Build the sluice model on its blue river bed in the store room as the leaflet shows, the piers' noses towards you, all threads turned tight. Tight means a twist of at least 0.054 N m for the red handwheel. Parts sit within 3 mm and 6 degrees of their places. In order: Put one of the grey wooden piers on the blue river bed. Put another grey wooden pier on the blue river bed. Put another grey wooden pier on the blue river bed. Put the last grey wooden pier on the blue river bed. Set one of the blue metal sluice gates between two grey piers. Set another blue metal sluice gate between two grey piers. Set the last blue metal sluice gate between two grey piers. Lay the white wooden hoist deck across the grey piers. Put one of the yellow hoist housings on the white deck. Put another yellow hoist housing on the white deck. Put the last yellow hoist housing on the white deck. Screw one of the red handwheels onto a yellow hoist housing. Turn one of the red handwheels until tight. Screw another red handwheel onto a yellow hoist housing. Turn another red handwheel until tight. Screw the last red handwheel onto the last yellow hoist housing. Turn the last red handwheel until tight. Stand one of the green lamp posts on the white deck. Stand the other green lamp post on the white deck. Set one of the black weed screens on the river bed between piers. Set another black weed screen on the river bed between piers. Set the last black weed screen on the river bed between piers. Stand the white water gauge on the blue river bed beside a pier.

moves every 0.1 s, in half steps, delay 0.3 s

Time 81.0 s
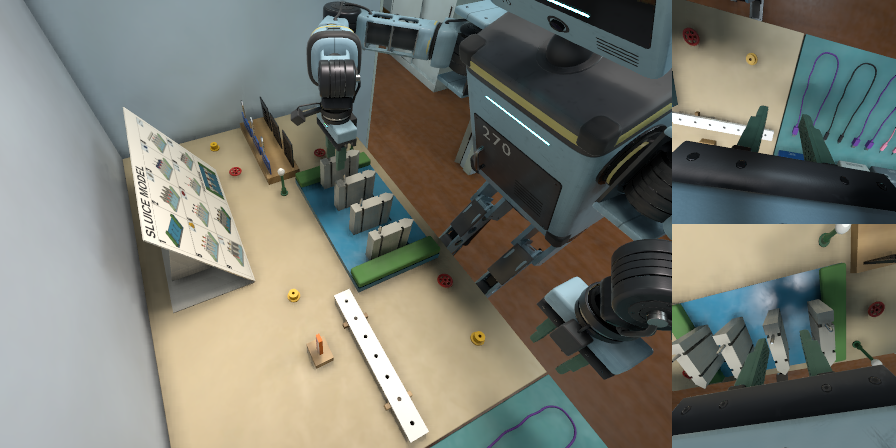C552 R500650412501600501456500590041e506601488 L578635291500600500543500410041e652598265

hold
hold
hold
hold
R497502499
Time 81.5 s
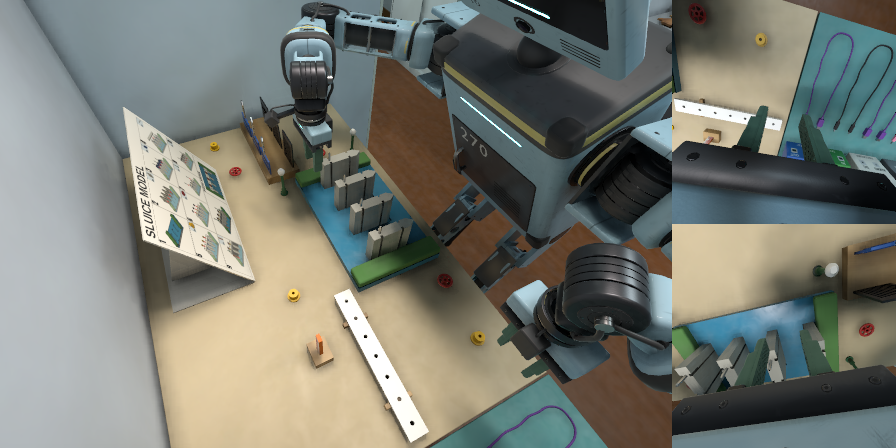C552 R490650411501600501456500590041e492601487 L569635290500600500543500410041e639598264

hold
hold
hold
hold
R500486500
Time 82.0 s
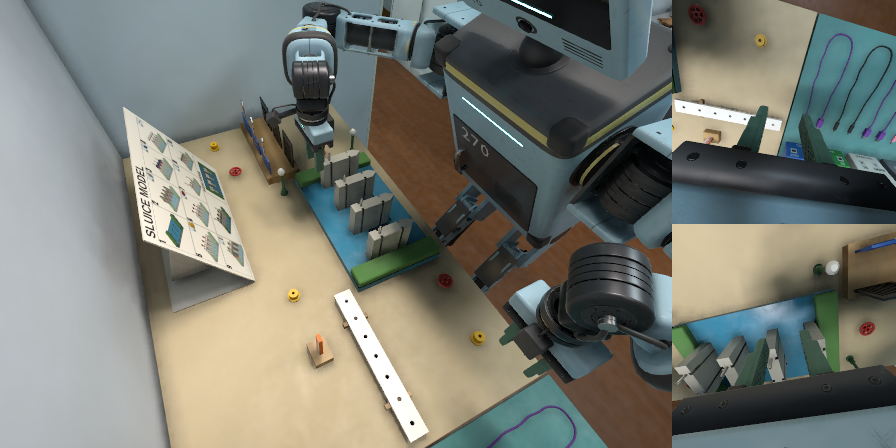C552 R490650411501600501456500590041e493601487 L569635290500600500543500410041e640598264

R499474503500502500503
R492472512500508500500
R481476526500514500496
R466488543500524500500
R455502556500536500500
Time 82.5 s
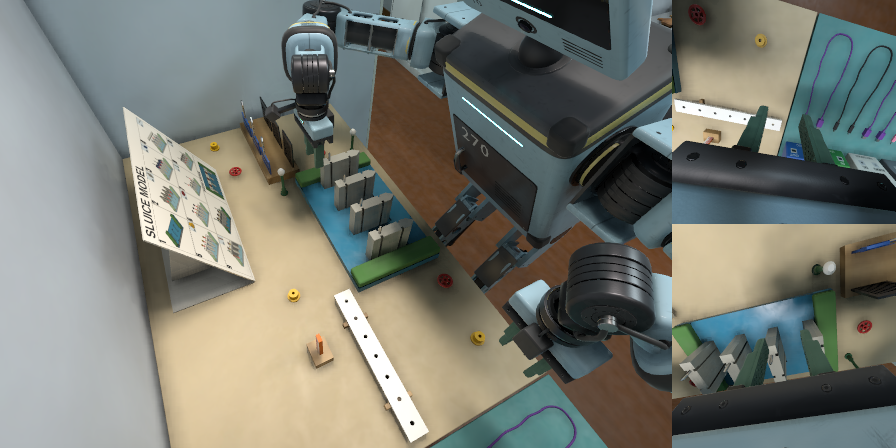C552 R490646411501600501457500590044e493600487 L569635290500600500543500410041e640598264

R445510569500544500500
R438510579500548500497
R435510582500550500507
R435510582502550499500e525500544
R437510581502550499500e525494539
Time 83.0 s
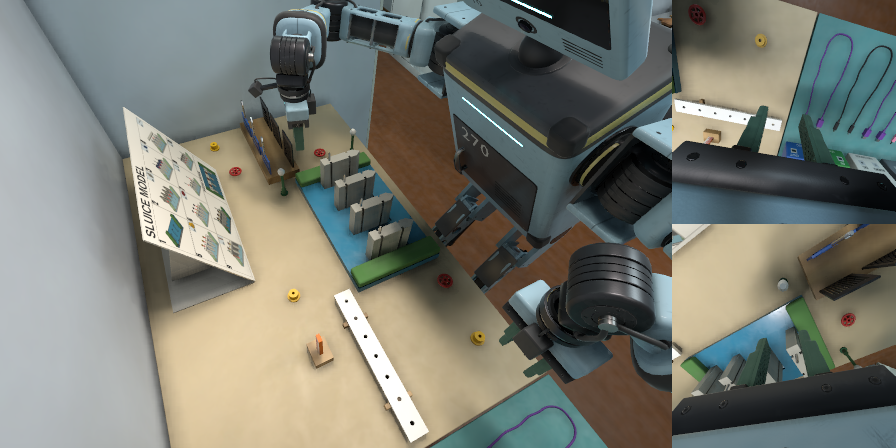C552 R478645426501600500488500599035e497600497 L569635290500600500543500410041e640598264

R436508580501550502496e523500534
R436508580501550502500
R437512581500550500495
R436508580500550500500
R436510580503550501500
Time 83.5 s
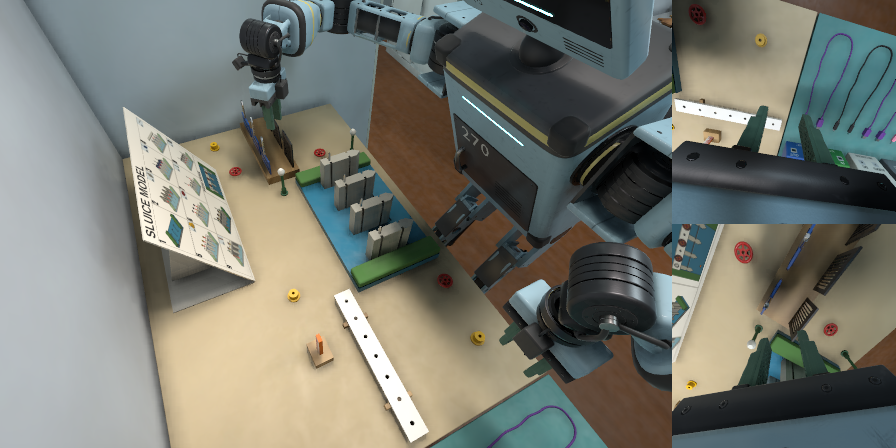C552 R461648449502600500536499593031e504601509 L569635290500600500543500410041e640598264

R435510582503550501500
R436510580501548502497
R444508572501544502500
R453508562500538500500
R465506541500526500500
